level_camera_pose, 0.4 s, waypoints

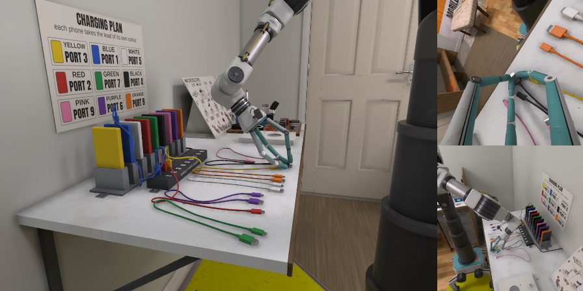R 207 267 830, 65 74 -18, -72 67 19, 10, tips 0 -4 199, 18 12 200, -5 7 198. Base. Camera 286, 0 25 97, 100 2 0
R552567458565574482428567519010t500500500i500500500m500500500 B500500500

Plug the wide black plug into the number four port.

R555567457565574482429567519007i483497496m519498493
